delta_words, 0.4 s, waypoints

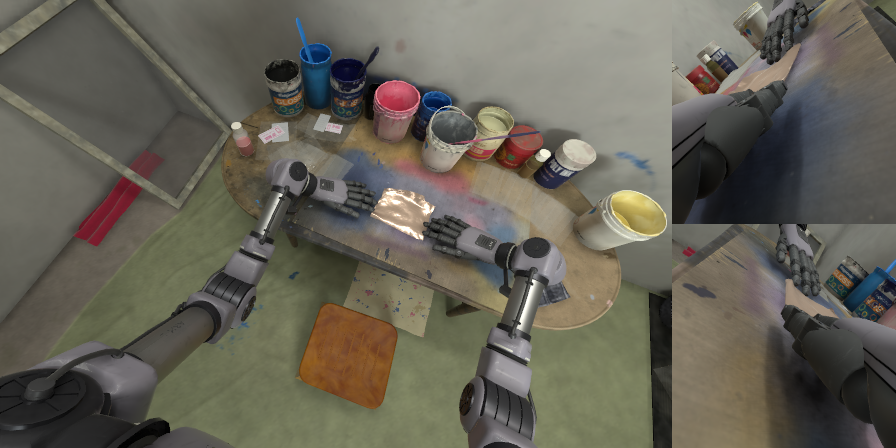R 321 727 252, -20 96 17, -76 -27 60, 28, tips 56 104 74, 30 141 100, 5 152 103, -20 141 101, -44 122 85. L 18 726 385, 27 96 0, -96 27 5, 28, tips 56 -104 74, 30 -142 98, 5 -151 105, -20 -147 95, -44 -122 85. Base. Camera 1197, 0 91 43, 100 0 0

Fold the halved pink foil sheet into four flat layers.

R right 15 up 30 near 8 tipnear 1 tipright 1 close 4t501500500i500500499m500494507r500503498l500500500 L left 21 up 29 away 5 tipleft 2 close 9t500501500i500499499m500519515r500500500l500500500 B500500500
